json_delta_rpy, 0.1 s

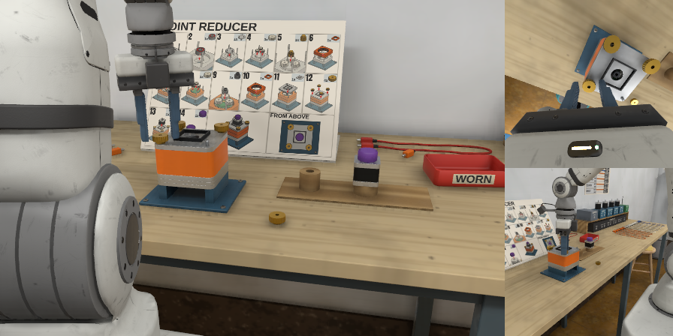R 460 88 120, 1 0 -100, 51 -86 0, 36. Base. Camera -222 -220 334, 91 21 -35, 22 -97 -1

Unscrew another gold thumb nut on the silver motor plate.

{"arm": {"grip": 0.00}}
